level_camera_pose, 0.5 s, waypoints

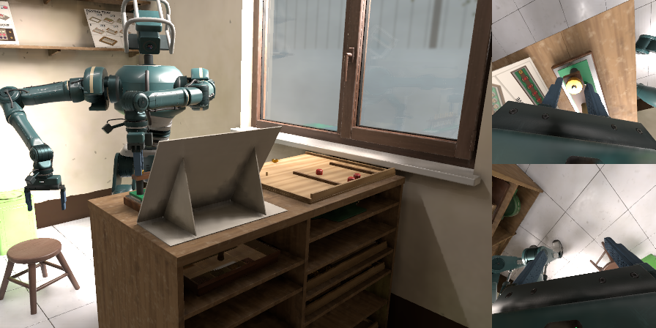R -749 561 1492, 0 100 0, -99 0 -14, 110. L -325 338 1241, 1 100 0, -15 0 99, 42. Base. Camera 1244, 0 25 97, 100 -2 0
R313640623500600500401500486110 L419584560501600500485500599042 B500500500

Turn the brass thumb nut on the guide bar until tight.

L419584560502600500431501572042
